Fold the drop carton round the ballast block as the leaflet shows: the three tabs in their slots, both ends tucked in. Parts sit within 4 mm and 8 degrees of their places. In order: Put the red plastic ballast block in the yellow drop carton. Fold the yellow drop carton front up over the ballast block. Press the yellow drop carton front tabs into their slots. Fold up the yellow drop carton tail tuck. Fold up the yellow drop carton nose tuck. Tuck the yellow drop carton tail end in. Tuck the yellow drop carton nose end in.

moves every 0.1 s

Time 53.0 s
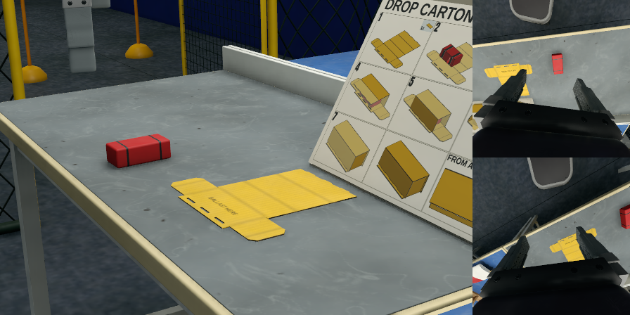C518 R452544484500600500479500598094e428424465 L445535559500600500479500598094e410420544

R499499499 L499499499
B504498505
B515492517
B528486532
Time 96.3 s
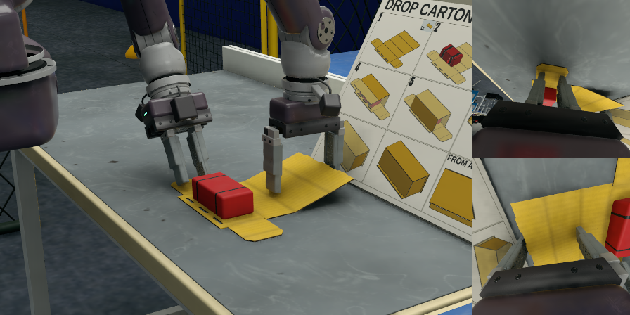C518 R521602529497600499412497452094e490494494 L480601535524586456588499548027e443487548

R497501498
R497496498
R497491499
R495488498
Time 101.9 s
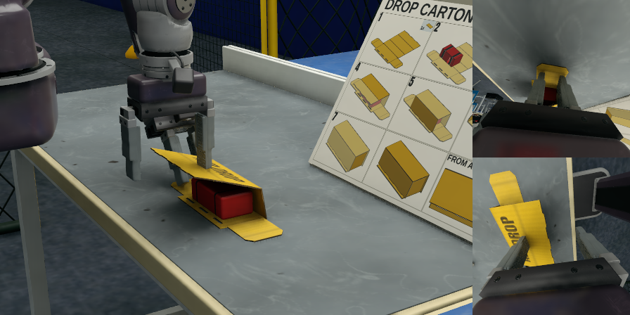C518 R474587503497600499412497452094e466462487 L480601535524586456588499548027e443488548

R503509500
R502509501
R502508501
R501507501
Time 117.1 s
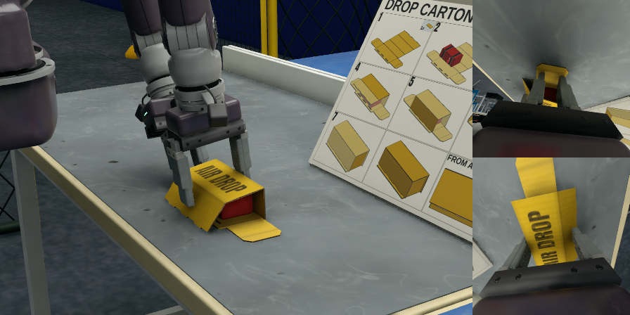C518 R489598513511599506412512455080e471475490 L480601535524586456588500548027e443488548

hold
hold
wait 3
R502500500500500500495
R501500500499500501500
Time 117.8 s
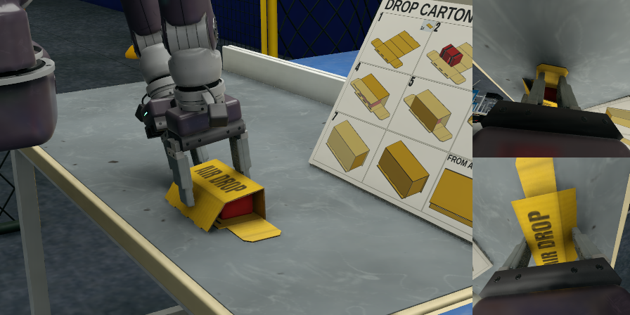C518 R489598513510599506412512455078e471475491 L480601535524586456588500548027e443488548

R501500500499500501500
R503500501499500501495
R503500501500500501500
R502500501500500501495
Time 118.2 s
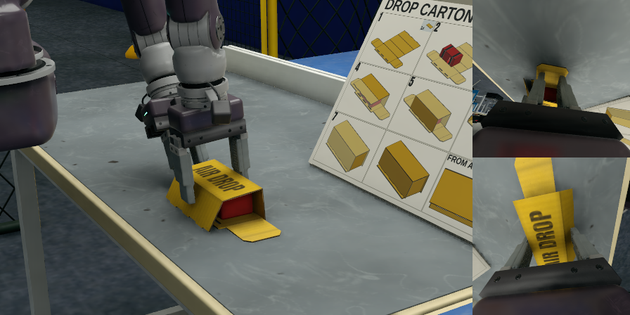C518 R489598513507600504411508455074e474474493 L480601535524586456588500548027e443488548

hold
R502501501
R502501501501499498495
hold
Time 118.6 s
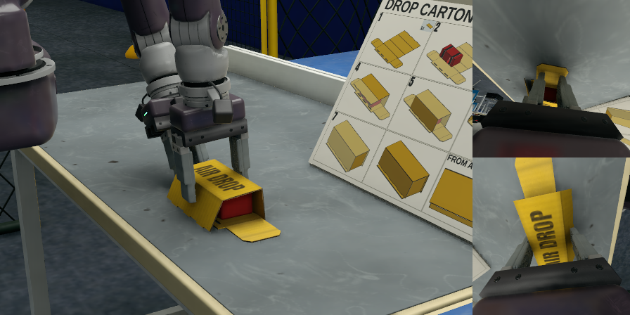C518 R489597513506600503411507455073e474474493 L480601535524586456588500547027e443488548

hold
hold
hold
R502501501500499500507
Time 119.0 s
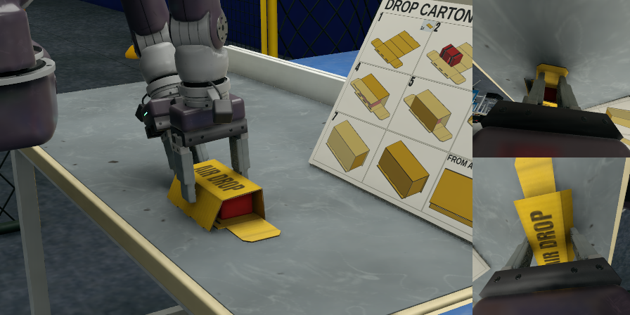C518 R489597513505600503411506455072e474474493 L480601535524586456588500547027e443488548

R503501502499499501500
R503501501499499501500
R502501501500499501500
R501500500499500501507
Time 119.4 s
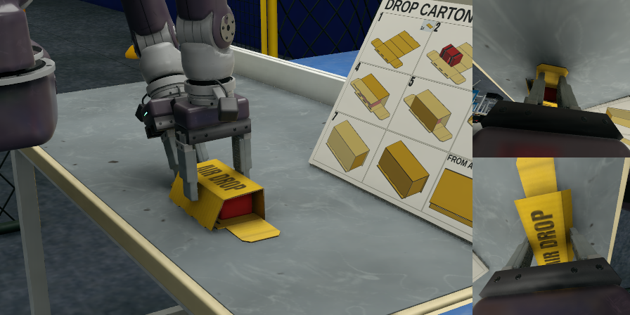C518 R489597513502600501411502454071e476474494 L480601535524586456588500547027e443488548

R500500500499500502500
R500500500499500502500
R500499500499500502507
R500499500499500503500
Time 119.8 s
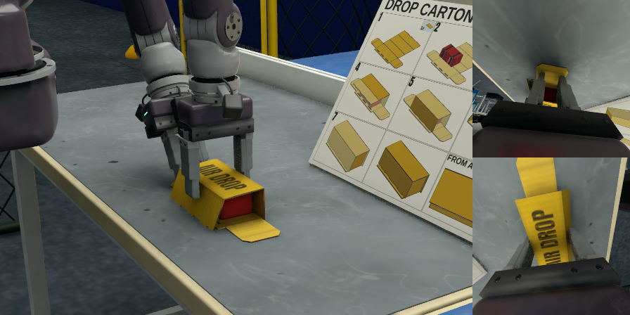C518 R490597513499600499411498455069e476474494 L480601535524586456588500547027e443488548

R499499500499499503507
R499499500499499502500
R498499499499500502507
R498499499499500502500
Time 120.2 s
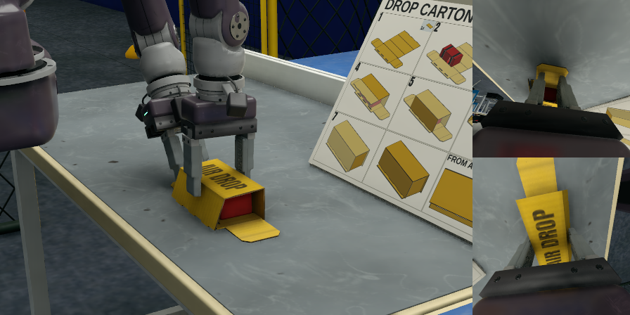C518 R490597513495600497411495455067e477475494 L480601535524586456588500547027e443487548

R498499499499499503500
hold
R498499499
R498499499499500501507
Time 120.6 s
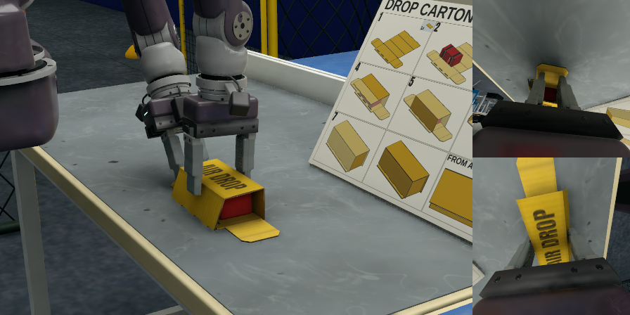C518 R490597513494600497411493455066e478475493 L480601535524586456588500547027e443487548

hold
R498499499500499501500
hold
hold
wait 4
